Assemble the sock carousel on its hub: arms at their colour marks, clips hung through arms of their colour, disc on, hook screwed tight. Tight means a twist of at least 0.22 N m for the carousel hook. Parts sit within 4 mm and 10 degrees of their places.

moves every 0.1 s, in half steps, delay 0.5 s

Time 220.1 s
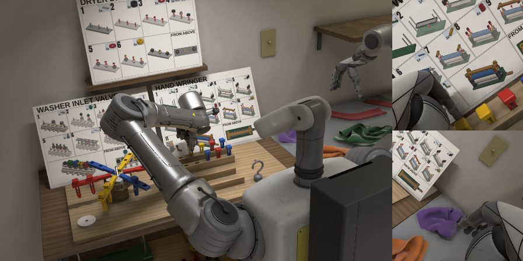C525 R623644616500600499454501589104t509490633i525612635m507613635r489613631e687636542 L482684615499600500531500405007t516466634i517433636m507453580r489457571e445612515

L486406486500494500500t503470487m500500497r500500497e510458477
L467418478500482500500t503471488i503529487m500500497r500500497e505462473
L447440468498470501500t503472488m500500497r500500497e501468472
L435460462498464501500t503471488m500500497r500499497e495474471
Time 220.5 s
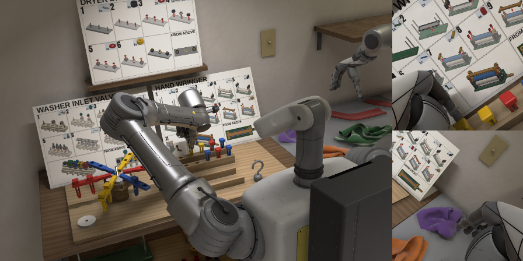C525 R623644616500600499454501589104t509490633i525612635m507613635r489613631e687636542 L482681615500600500531500405004t516464634i517436635m507453579r489457570e445612515

L432472459500462503500t504471488m500500497r500499497e493480472
L434482458500462503500t504471488m500500497r500499497e493484475
L434486458500464503500t504471488m500500497e491488476
L431488458500464503500t504471488m500499497r500499498e491490479
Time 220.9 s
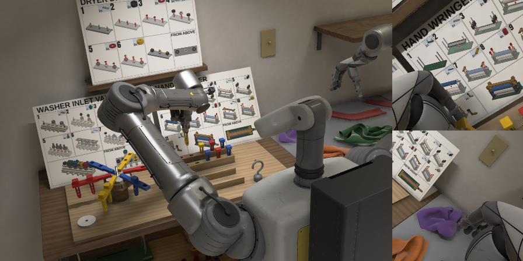C525 R623644616499600499454501589104t509490633i525612635m507613635r489613631e687636542 L476663611500600500540500408003t516463634i517436635m507453575r489457566e446603509

L428490460498462501500t504471488e492492483
L429490462498462501500t504471488r500498499
L432492462498462504500t504471488
L432498465498462504500t504471488
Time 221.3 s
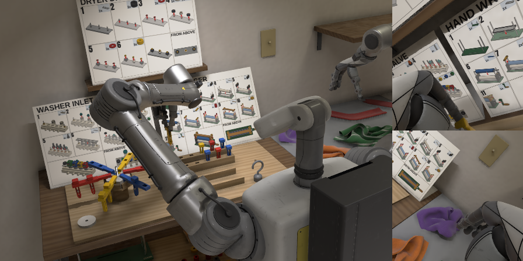C525 R623644616500600499454501589104t509490633i525612635m507613635r489613631e687636542 L462658603499600500563501423003t516463634i517436635m507453571r489455562e444597502

L428502467497462502500t504471488
L430506466497462502500t504471488e499504498
L435508462500464503500t504471488e498502497
L450508468500472503500t504471488e496504498
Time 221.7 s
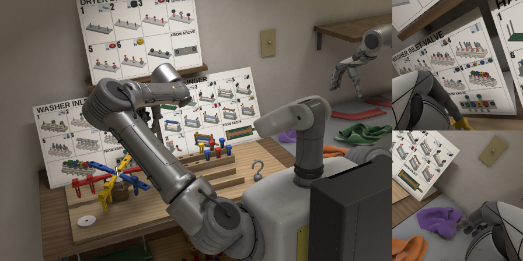C525 R623644616500600499454501589104t509490633i525612635m507613635r489613631e688636542 L447656595499600499582501443004t516463634i517436635m507452568r489454560e441595496

L462508474498480501500t504471488
L480506485498490501500t504471488
Lt504471488
L500500497t504471488
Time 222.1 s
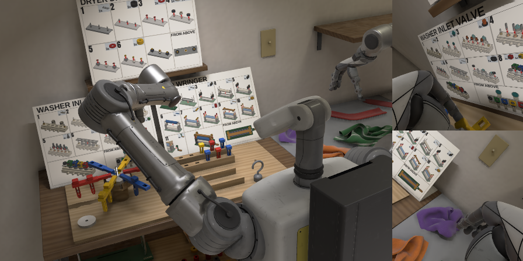C525 R623644616500600499454501589104t509490633i525612635m507613635r489613631e687636542 L433656588498600497595501467004t516463634i517436635m507452568r489453560e440596494

Lt504471488
L499500496t504471488
L499502493t504471488
L500506490502498499500t504471488
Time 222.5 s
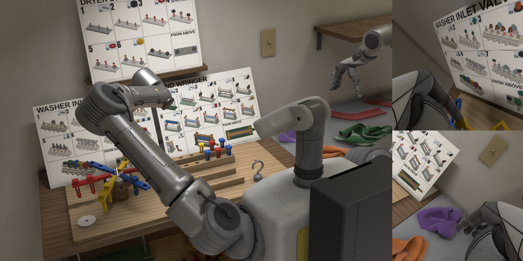C525 R623644616500600499454501589104t509490633i525612635m507613635r489613631e687636542 L426658584497600497598502479004t516463634i517436635m507452568r489453560e438596492

L499508493t504471488
L499510496t504471488
L500510497t504471488
L500510497t504471488
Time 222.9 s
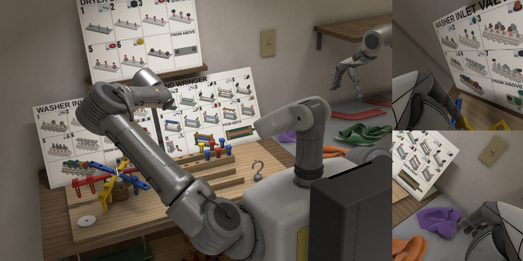C525 R623644616500600499454501589104t509490633i525612635m507613635r489613631e687636542 L426658584497600496598502479004t516463634i517436635m507452568r489453560e438596492

L499510496t504471488
L499508496t504471488
L498504497t504471488
Lt504471488
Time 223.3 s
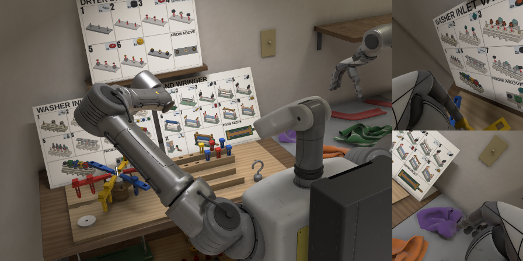C525 R623644616500600499454501589104t509490633i525612635m507613635r489613631e687636542 L426660583498600497598502480004t516463634i517436635m507452568r489453560e437597492

Lt504471488
Lt504471488
L500502497t504471488
L501526494t504471488
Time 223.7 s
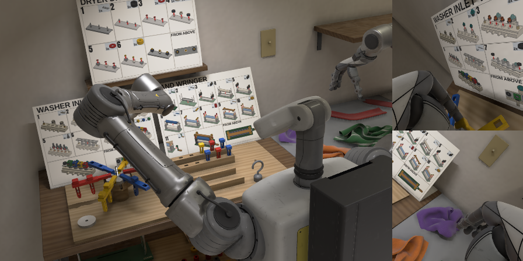C525 R623644616500600499454501589104t509490633i525612635m507613635r489613631e687636542 L426662583497600497598502480004t516463634i517436635m507452568r489453560e437597492

L501550492t504471488
L499552493t504471488
L498536494t504471488e499510511
L499520496t504471488
L501508494t502478492i504522491
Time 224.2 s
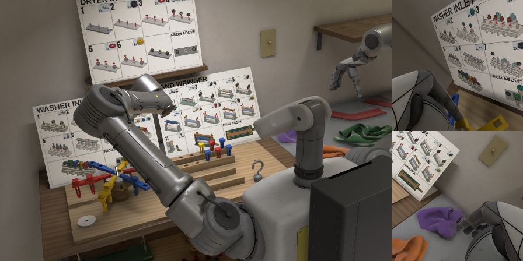C525 R623644616500600499454501589104t509490633i525612635m507613635r489613631e687636542 L426663583497600497598502480004t516463634i517436635m507452568r489453560e437598492

Lt501492498i501508498
Lt500501500i500499500
L498500497499500498500
hold
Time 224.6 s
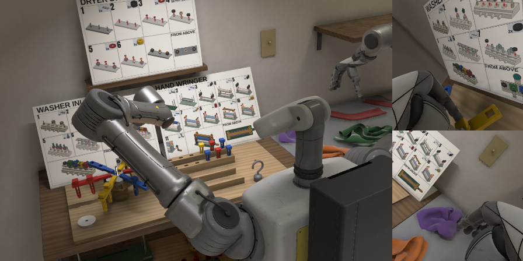C525 R623644616500600499454501589104t509490633i525612635m507613635r489613631e687636542 L426673582497600497598502480004t516463634i517436635m507452568r489453560e435601494

L500500497t500500499i500499500
Lt500502500i500498500
Lt499505500i499494500m500500502r500501503
Lm500503505r500503506
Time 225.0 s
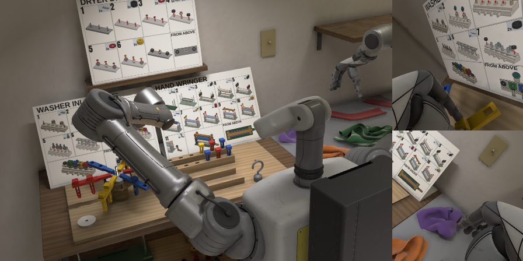C525 R623644616500600499454501589104t509490633i525612635m507613635r489613631e687636542 L427674582498600497598502480006t516465634i517434636m507452568r489453560e435601494

Li500497500m500501507r500503507
L499494498m500500504r500502507
L502472499i500501500m500500502
L510452500500504500500m499500502r500500503
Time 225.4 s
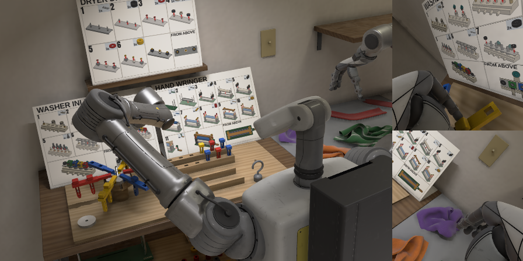C525 R623644616500600499454501589104t509490633i525612635m507613635r489613631e687636542 L427674582498600496598501480009t516467634i517432636m507452568r489453560e435601494

L538456506500518500500
L566472516502530499500m500500502
L583490521502536499500m500500502e516490510
L589502522502538499500m500500502e517492515
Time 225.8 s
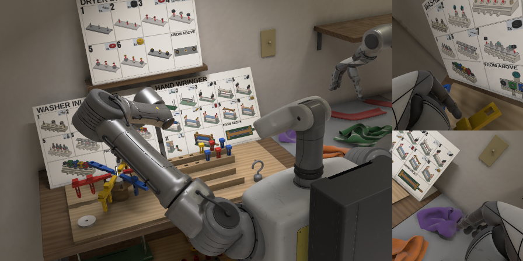C525 R623644616500600499454501589104t509490633i525612635m507613635r489613631e687636542 L427673582498600496598501480014t515471634i517428636m507453575r489457569e435601494

L589508522502538499500m500500502e514498517
L586512522500538497500m500499502e512504521
L586516522500540497500m500499502e513506523
L586516522502538496500e513508526
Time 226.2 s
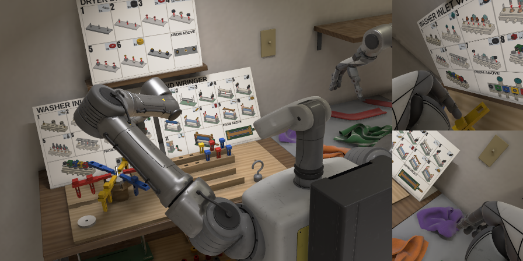C525 R623644616500600499454501589104t509490633i525612635m507613635r489613631e687636542 L437666585498600497594501465014t515471634i516428636m507454577r489457571e437598493

L586516522502538496500e512510529
L586518522500538497500e515512532
L584522523500538497500e516516533
L584522523502538496500e514520534
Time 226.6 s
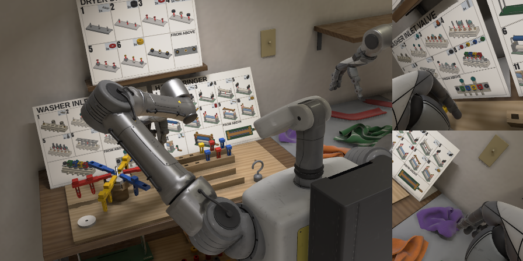C525 R623644616500600499454501589104t509490633i525612635m507613635r489613631e687636542 L456668590497600498580501440014t515471634i516428636m507453579r489457571e440597496

L584522523502538496500e516520536
L583522524502538496500e520522538
L566518519500530497500
L546512510502520499500
